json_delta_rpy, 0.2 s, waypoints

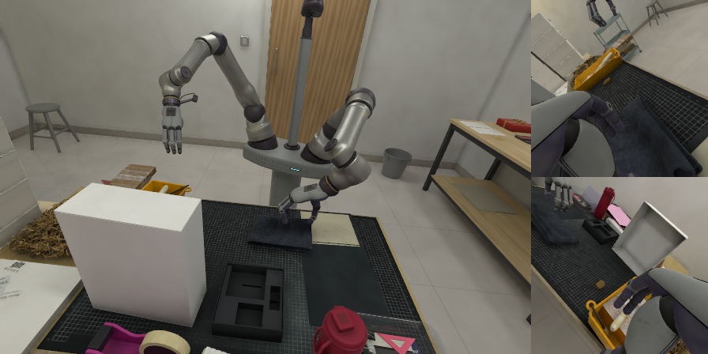R 519 -302 204, 0 1 -100, 83 55 0, 60, tips 16 13 137, 26 89 138, 5 90 138, -15 90 133. L 586 228 102, 2 -3 -100, -21 98 -4, 62, tips 17 -12 137, 26 -90 138, 6 -91 138, -15 -92 134. Camera 1281 368 654, -81 -31 -50, -40 91 7

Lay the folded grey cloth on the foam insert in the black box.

{"right": {"position": {"x": 0.1, "y": 0.0, "z": 0.0}, "thumb": {"thumb_x": 0.1, "thumb_y": -0.7, "thumb_z": 0.1}, "index": {"index_x": 0.0, "index_y": 0.7, "index_z": -0.4}, "middle": {"middle_x": 0.0, "middle_y": 0.4, "middle_z": 0.1}, "ring": {"ring_x": -0.2, "ring_y": 0.0, "ring_z": 0.0}}, "left": {"position": {"x": 0.4, "y": 0.2, "z": 1.0}, "rotation": {"roll": -0.1, "pitch": 0.0, "yaw": 0.0}, "grip": 0.58, "thumb": {"thumb_x": 0.1, "thumb_y": -0.1, "thumb_z": 0.0}, "index": {"index_x": 0.1, "index_y": 0.2, "index_z": 0.0}, "middle": {"middle_x": 0.0, "middle_y": -0.7, "middle_z": 0.5}, "ring": {"ring_x": -0.1, "ring_y": -0.1, "ring_z": 0.0}}}
